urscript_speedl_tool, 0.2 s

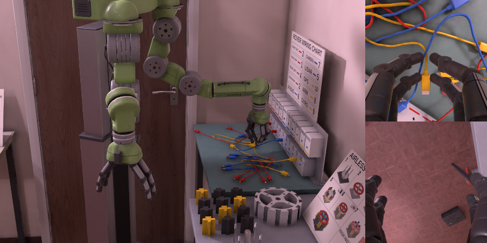R -153 653 1141, 0 100 0, 96 0 -29, 126, tips 18 -74 147, 18 74 147, -18 74 147, -18 -74 147. L 348 852 1945, 1 100 1, -76 0 65, 7, tips 18 12 146, 18 -11 147, -18 -14 147, -18 13 147. Base. Camera 918, 0 37 93, 100 -1 0

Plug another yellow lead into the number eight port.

speedl(in_tool([0.000, 0.000, 0.000, 0.00, 0.00, 0.00]), a=5) # right
rq_move(0) # right
set_thumb([0.000, 0.000, 0.000]) # right
set_index([0.000, 0.000, 0.000]) # right
set_middle([0.000, 0.000, 0.000]) # right
set_ring([0.000, 0.000, 0.000]) # right
speedl(in_tool([0.015, -0.048, -0.003, -0.01, -0.01, 0.71]), a=5) # left
rq_move(240) # left
set_thumb([0.000, 0.000, 0.000]) # left
set_index([0.000, 0.000, 0.000]) # left
set_middle([0.000, 0.005, -0.005]) # left
set_ring([0.000, -0.005, 0.000]) # left
set_base([0.000, 0.000, 0.00])
